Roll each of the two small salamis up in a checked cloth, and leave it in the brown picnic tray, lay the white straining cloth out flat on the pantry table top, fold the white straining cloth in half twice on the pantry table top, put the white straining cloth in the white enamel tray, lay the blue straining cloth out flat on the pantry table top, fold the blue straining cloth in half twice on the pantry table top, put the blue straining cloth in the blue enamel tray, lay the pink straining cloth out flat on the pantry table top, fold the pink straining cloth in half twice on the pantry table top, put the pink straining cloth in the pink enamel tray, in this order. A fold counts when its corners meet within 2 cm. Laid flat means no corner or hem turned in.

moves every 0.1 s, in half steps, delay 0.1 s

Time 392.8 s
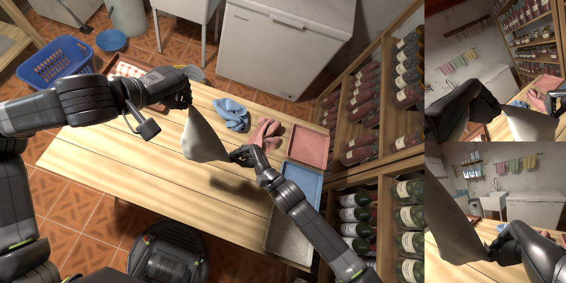C567 R534662307433569526523486596000t514536625i520549625m504549626r487547622l472549610e598618203 L495605319537592514444533424000t514460625i517448626m504453626r487453622l473451609e394608295

hold
hold
R499498499
R496498499
hold
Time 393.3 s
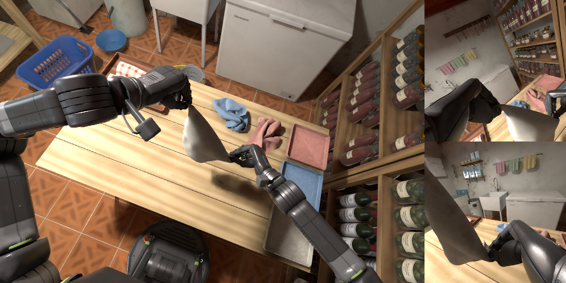C567 R534662307433569526523486596000t514536625i520549625m504549626r487547622l472549610e598618203 L495605319537592514444534424000t514460625i517448626m504453626r487453622l473451609e394608295

R496498499
hold
hold
hold
hold
